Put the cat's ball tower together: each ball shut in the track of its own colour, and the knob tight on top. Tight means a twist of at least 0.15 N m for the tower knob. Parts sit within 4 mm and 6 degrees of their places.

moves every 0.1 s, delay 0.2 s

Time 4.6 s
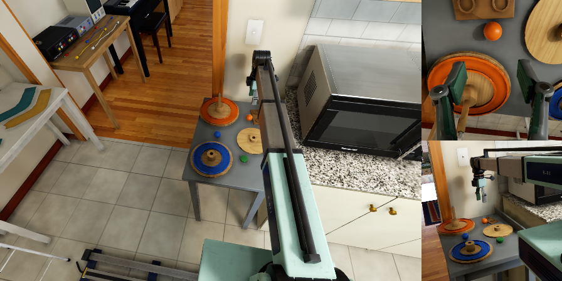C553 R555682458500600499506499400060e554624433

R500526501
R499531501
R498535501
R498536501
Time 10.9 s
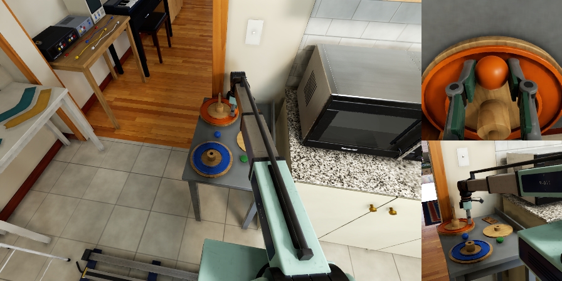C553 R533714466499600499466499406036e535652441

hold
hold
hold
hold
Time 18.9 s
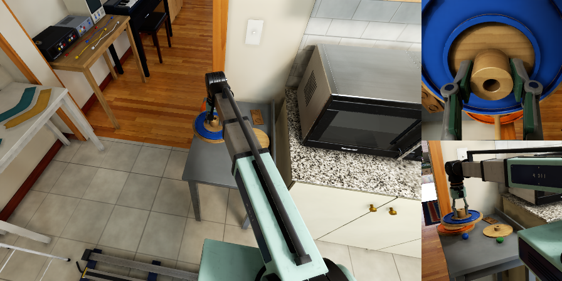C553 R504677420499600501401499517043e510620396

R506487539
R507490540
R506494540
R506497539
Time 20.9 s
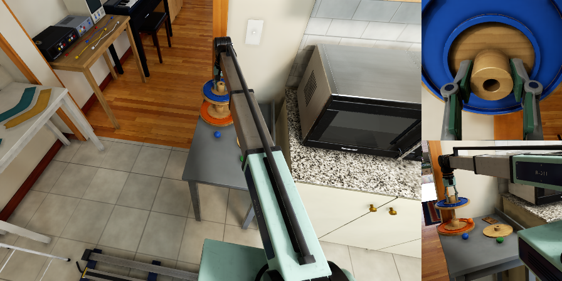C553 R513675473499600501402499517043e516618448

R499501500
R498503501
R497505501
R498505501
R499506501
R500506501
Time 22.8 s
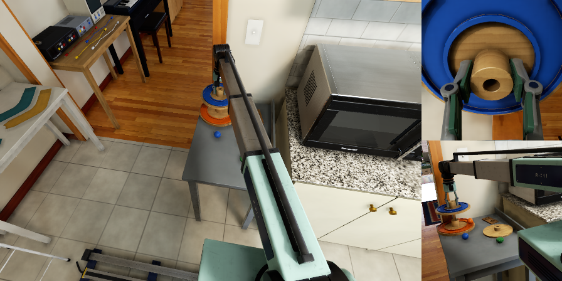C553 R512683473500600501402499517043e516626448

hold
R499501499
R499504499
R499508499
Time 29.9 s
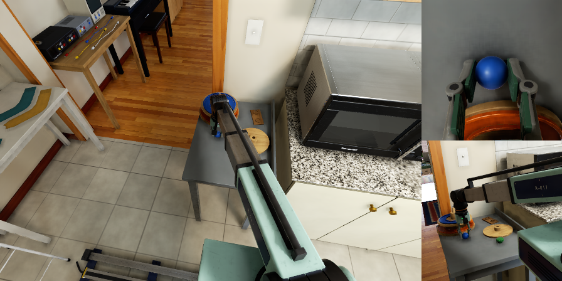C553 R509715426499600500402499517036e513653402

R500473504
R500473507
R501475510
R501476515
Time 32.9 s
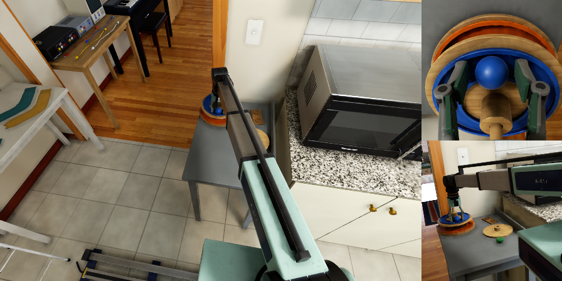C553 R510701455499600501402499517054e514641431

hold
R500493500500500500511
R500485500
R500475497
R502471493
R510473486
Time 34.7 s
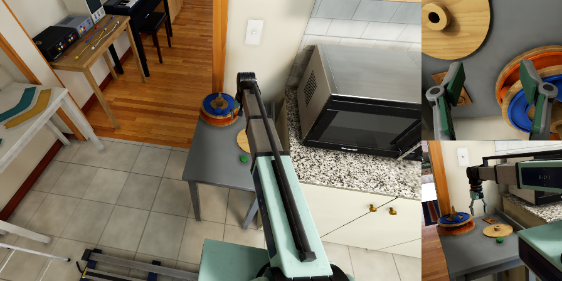C553 R540692430499600501402499517065e540633405

R529519480
R528522480
R526525481
R520528486
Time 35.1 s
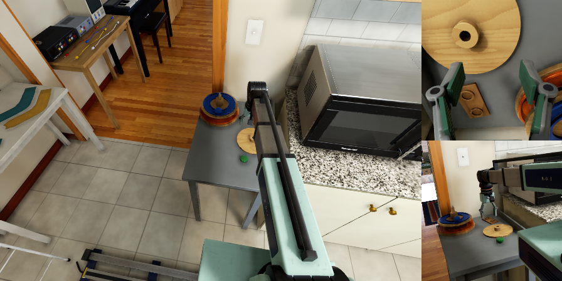C553 R550699423499600501402499517065e550639398

R514531491
R508531495
R505528496
R502521498
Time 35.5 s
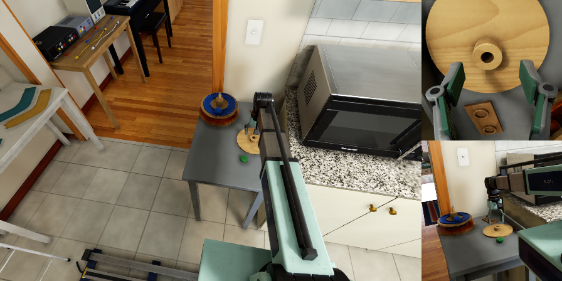C553 R556710419499600501402499517065e555648394

R501514499
R500507500
R500503500
hold
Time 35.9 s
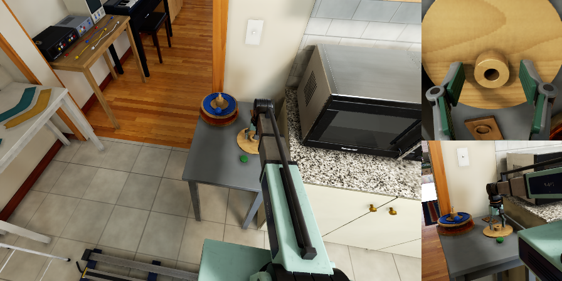C553 R557716418499600501402499517065e555653394

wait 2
R500500500500500500460
R500500500500500500460
R500500500500500500460
R500500500500500500460
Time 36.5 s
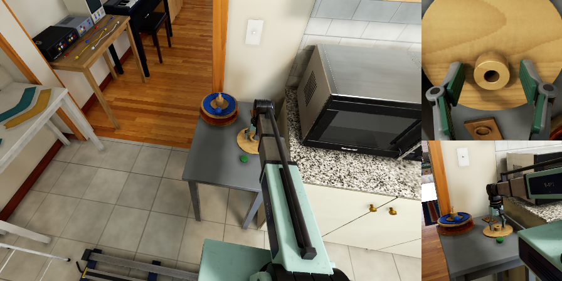C553 R557716418499600501402499517064e555654394

R500500500500500500474
hold
hold
hold
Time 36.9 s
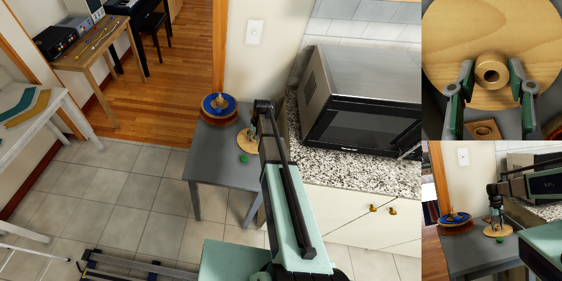C553 R557716418499600501402499517039e555654394

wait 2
R499494500
R499488500
R498479501
R498472502
R497467503
R496465505
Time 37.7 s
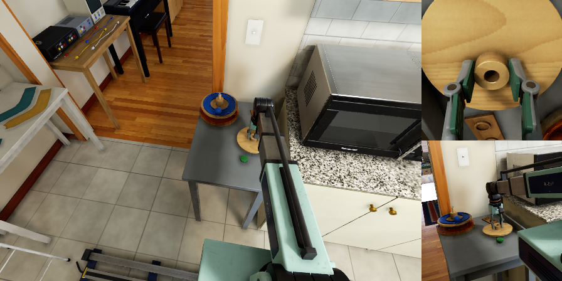C553 R556711418499600501402499517039e554648394

R493465509
R491466512
R488467515
R486468517
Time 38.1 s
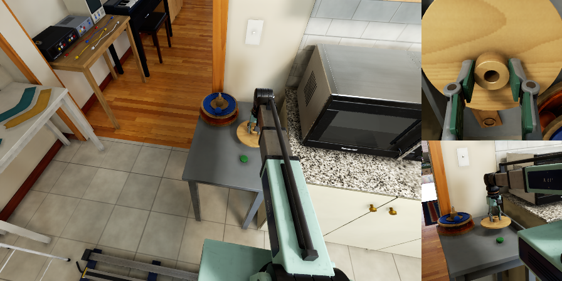C553 R555699421499600501402499517039e553638396

R484471519
R483473520
R483475521
R482477523
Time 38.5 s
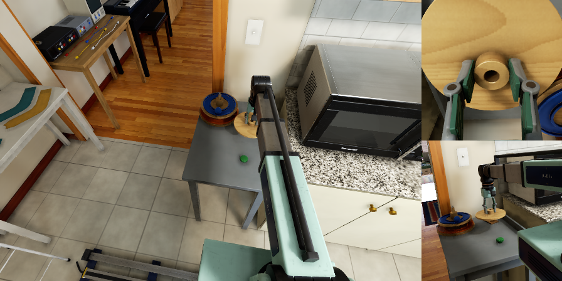C553 R549688427500600501401499517039e548629403

R480480526
R478482529
R478484529
R477486528
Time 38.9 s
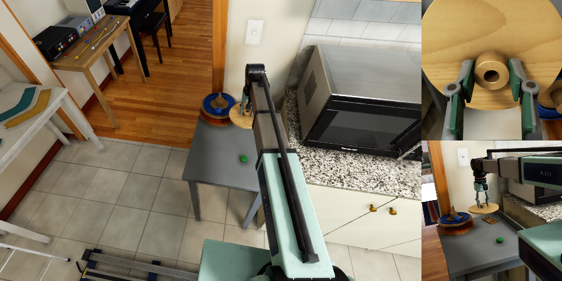C553 R543680435500600501402499517039e542622412

R478489528
R477491529
R477494528
R476496527
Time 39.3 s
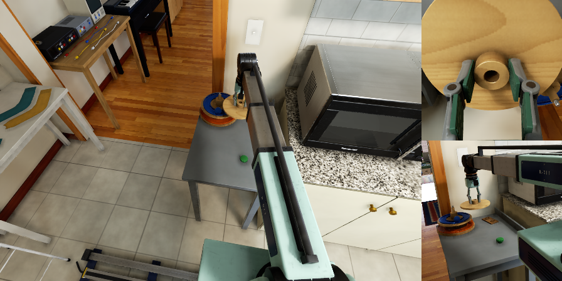C553 R535675446500600501402499517039e535618422

R477498526
R477499526
R477500527
R478501528
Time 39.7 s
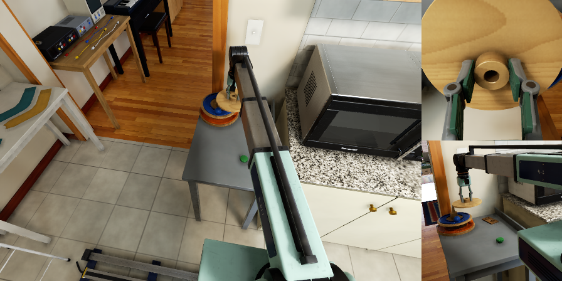C553 R526674456500600501402499517039e527618432

R478500528500500501500
R479500526
R482501523
R486503518
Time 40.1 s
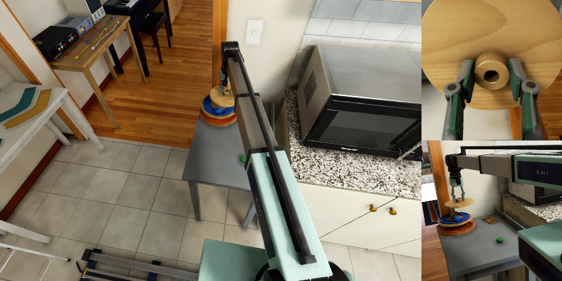C553 R518675466499600501402499517039e521618442

R490504514
R493503509
R496502505
hold
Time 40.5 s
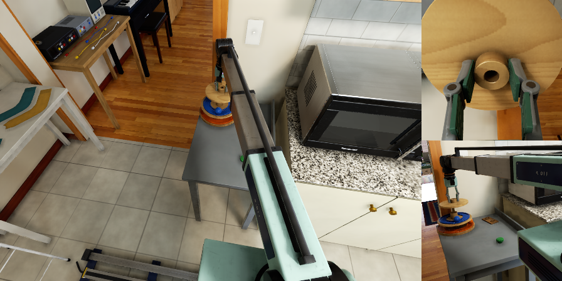C553 R514676472499600501402499517039e517619448

hold
hold
R500501501
R499503501
R498505501
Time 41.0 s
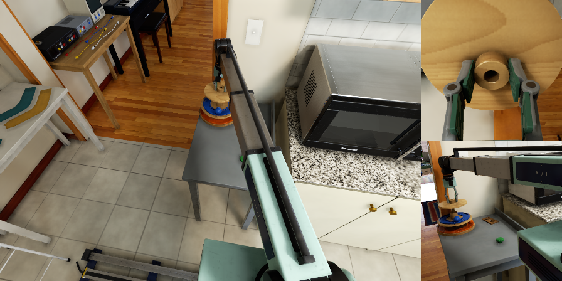C553 R513677473499600501402499517039e517619448

R498506501
R499507500
R499508500
R500508500
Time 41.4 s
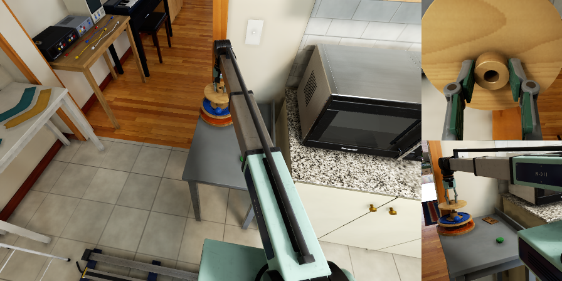C553 R512679473499600501402499517039e516621448

R500508501
R500507501
R500506501
R500504500
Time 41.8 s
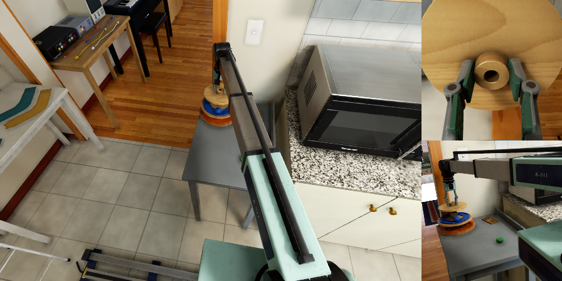C553 R512682474499600501402499517039e516624449

hold
hold
hold
R499503500
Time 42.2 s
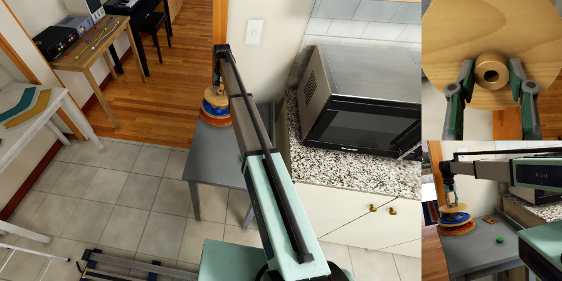C553 R512683473499600501402499517039e516625449

R500506500
R500510500
R500511500
R500512500
R500511499
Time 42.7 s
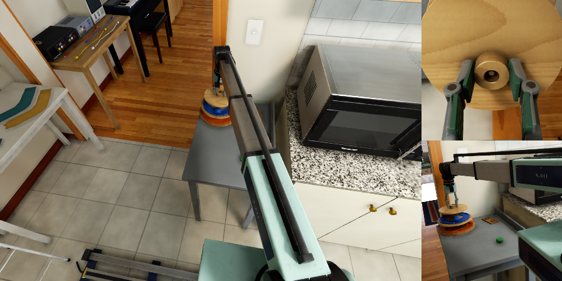C553 R512686473499600501402499517039e516628449

R499509500
R499506500
hold
hold
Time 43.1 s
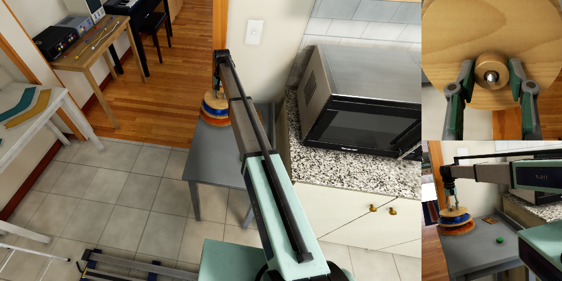C553 R512689473499600501402499517039e516631449

R500503500500500500522
hold
hold
hold
R500499500
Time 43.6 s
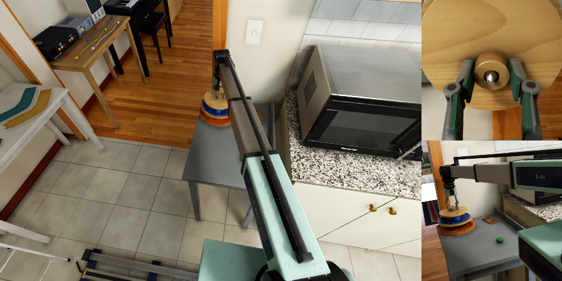C553 R512690474499600501402499517053e516632449

hold
hold
hold
R500493499
R500486496
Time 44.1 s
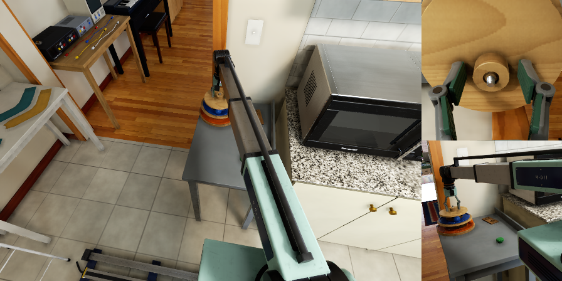C553 R512690473499600501402499517061e516631449

R501480488500498500500
R503479479500495500500
R506482470500490500500
R508485463500485500500
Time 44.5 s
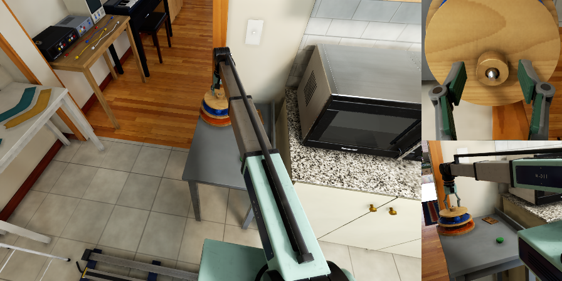C553 R513684470499600501401499515061e516626445

R509491459499481500500
R510496458499480500500
R511501460500479500500
R513504462500479500500
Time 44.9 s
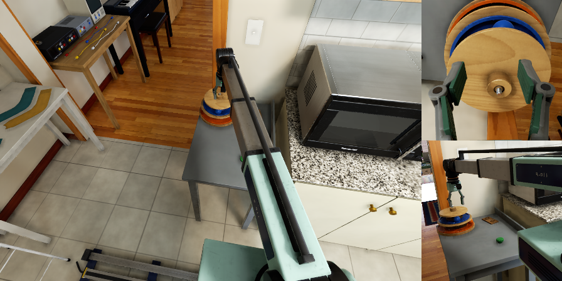C553 R516680456499600500400499494061e519623431

R514507464500479500500
R515508466500479500500
R514508468500479500500
R514508470500479500500
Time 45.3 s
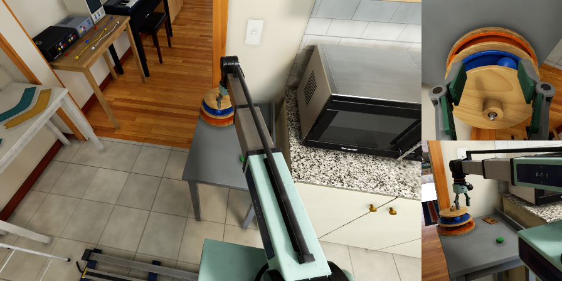C553 R521682441499600500406499465061e524624418

R514508470500479500500
R515509470500479500500
R515509469500479499500
R515510469499479499500
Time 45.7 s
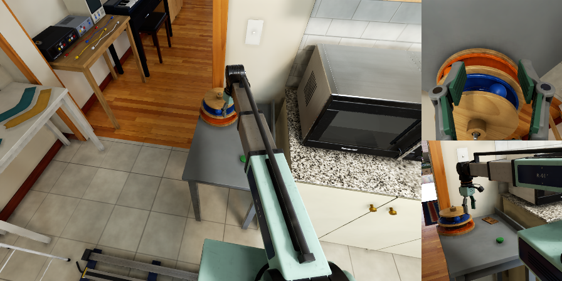C553 R525685432498600500417499444061e528627407

R514510469499479500500
R513510469500479500500
R512510468500479500500
R511511468500479500500
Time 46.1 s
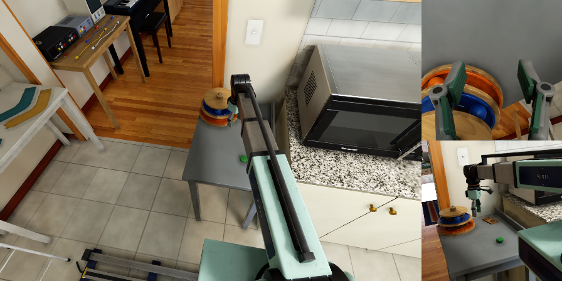C553 R531688421499600499434499424061e533630396

R511511468500479500500
R510512468500479500500
R510513468500479500500
R509514468500479500500
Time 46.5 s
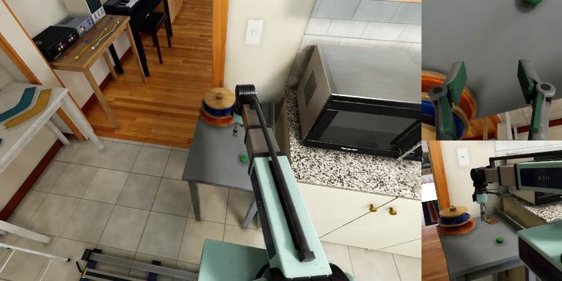C553 R534692409499600499457499410061e536633384

R510516469500479500500
R510519469500479499500
R511522470500479499500
R511526471500480500500
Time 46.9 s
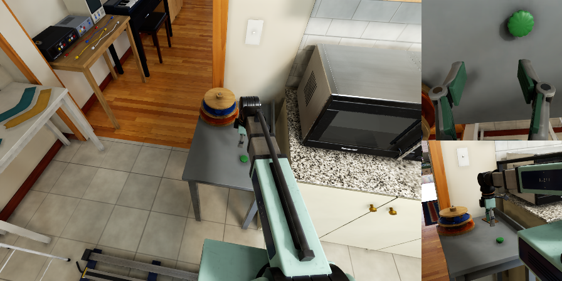C553 R538699396499600500485499401061e539638373

R509529476500483500500
R506532482499486500500
R503532490
R502529496500496500500
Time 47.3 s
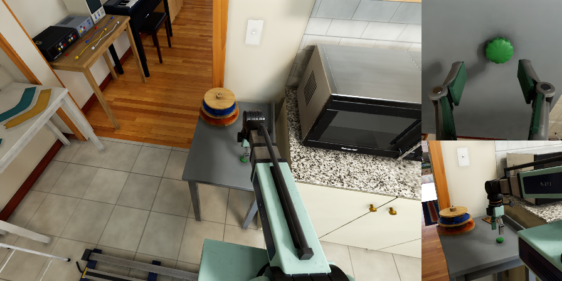C553 R541708389500600499504499400061e542646364

R501523499
R500516500
R499509500
hold
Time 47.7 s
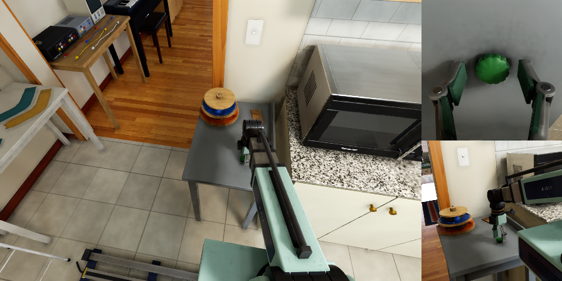C553 R542717387500600499508499400061e542654363

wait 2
R500500499500501500500
R499501499
R499501499
hold
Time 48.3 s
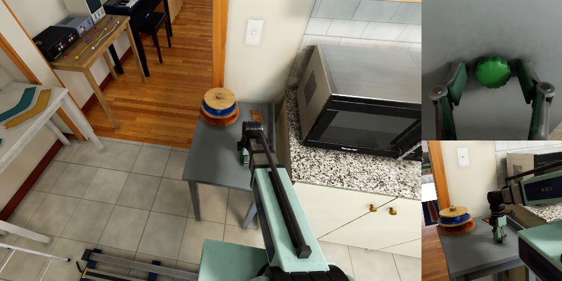C553 R541718387500600499507499400061e542654363

hold
R500500500500500500460
R500500500500500500460
R500500500500500500460
hold
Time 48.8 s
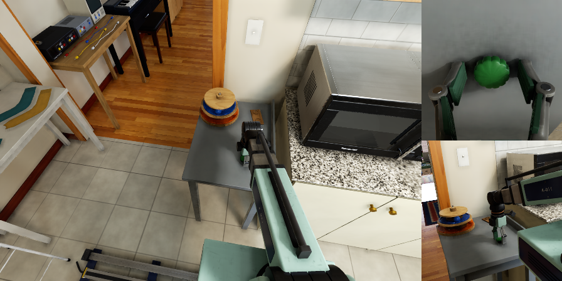C553 R541719387500600499507499400061e542655363

R500500500500500500460
R500500500500500500490
R500500500500500500490
R500500500500500500490
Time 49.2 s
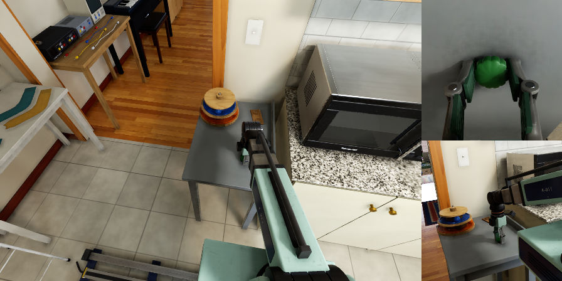C553 R541719387500600499507499400038e542654363

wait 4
R500493500
R500485501500499500500
R499476504500497500500
R498470508500496500500
R496466512500494500500
R493463516500492500500
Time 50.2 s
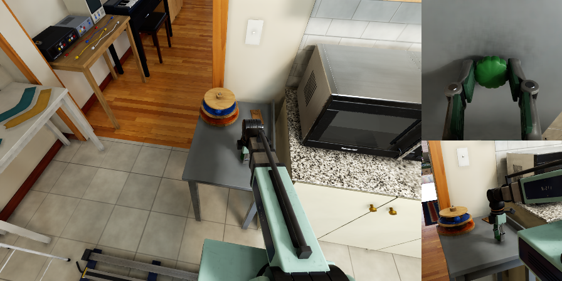C553 R541711389500600499510499400038e542648364

R490465522500490500500
R488467527500490500500
R487471531500489500500
R486473532500489500500
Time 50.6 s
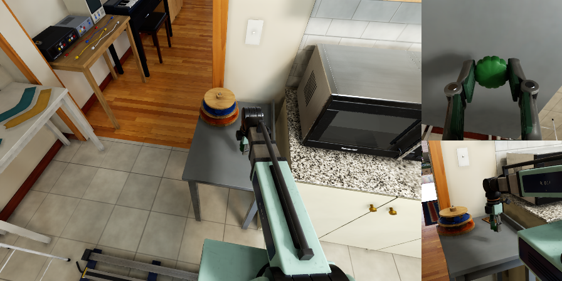C553 R538700394500600499519499402038e539638371

R486475534500488500500
R488476535500488500500
R488477537500487500500
R488478537500486500500
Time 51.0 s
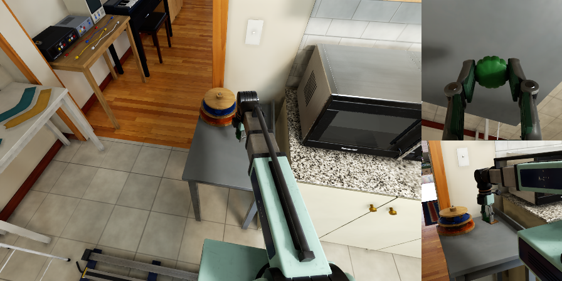C553 R534690406500600499532499405038e535630383

R488480537500485500500
R489483536500485500500
R488486537500486500500
R487487538500485500500
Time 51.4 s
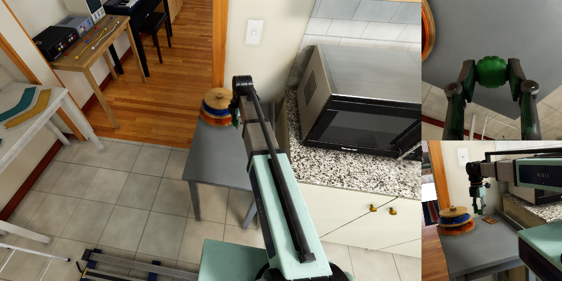C553 R529682419500600499549499413038e531624396

R486490539500485500500
R485492541500485500500
R485495542500486501500
R486496542500486501500
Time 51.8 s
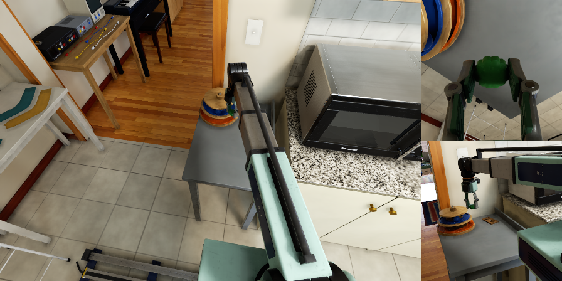C553 R525678433501600499564499423038e527621410

R487497541501486500500
R487497541501486500500
R486497542501486500500
R485498542500487500500
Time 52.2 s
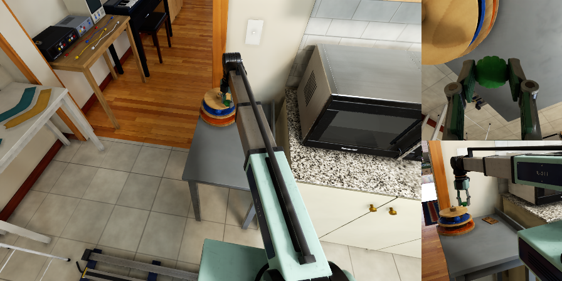C553 R520677448501600499577499436038e522620425

R485498540500488500500
R486500537500490500500
R489503531500492500500
R492507526500494500500
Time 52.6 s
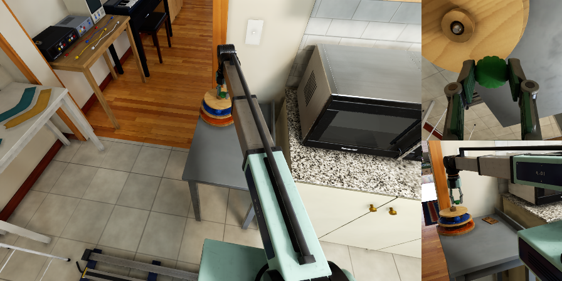C553 R515676463501600499586499449038e518619440

R496508519501496500500
R498507514501497500500
R499505508
hold
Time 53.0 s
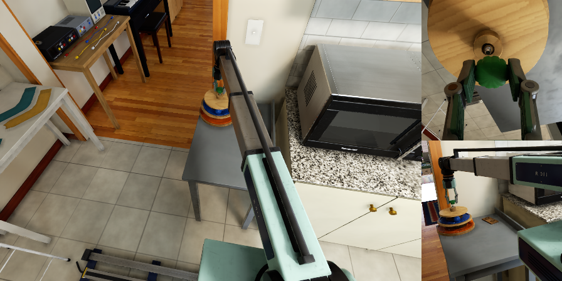C553 R512678472501600499589499455038e516621447

hold
hold
R501501499
R502502500
R502504500
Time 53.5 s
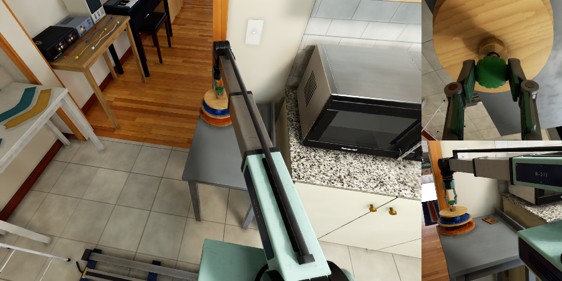C553 R512679473501600500590499456038e515622448

R501504500
hold
R500501499
hold
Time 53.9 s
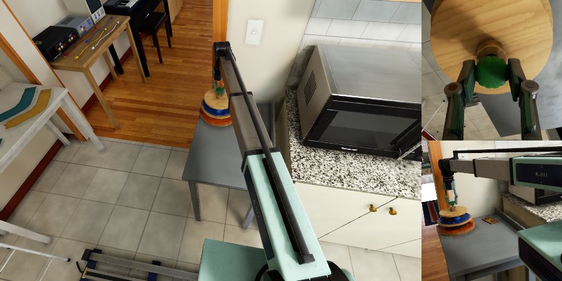C553 R512680473501600500590499456038e516623448

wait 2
R500500501
R501500501
R501501501
R501502500
